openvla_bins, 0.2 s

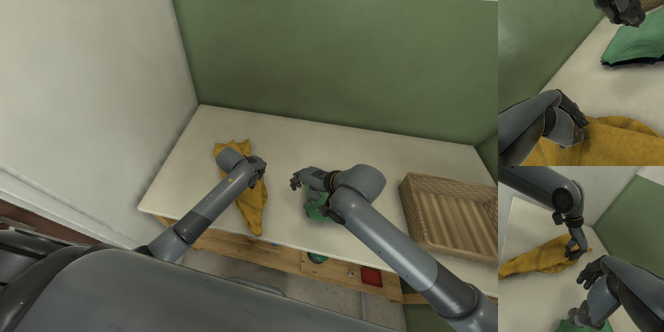R 173 88 618, 0 58 81, -52 -69 50, 46, tips 17 16 123, 26 78 124, 6 78 124, -15 78 121. L 28 48 774, 0 59 81, -69 59 -43, 0, tips 17 -38 124, 24 -56 125, 6 -54 125, -13 -54 121. Base. Head 14 54. Camera 1475, 0 -58 -81

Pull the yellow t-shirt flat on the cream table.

128 128 128 128 128 128 122 128 128 128 128 128 128 128 128 128 128 128 128 128 128 128 128 128 128 0 128 125 128 127 130 128 128 131 128 128 130 128 128 128 128 128 128
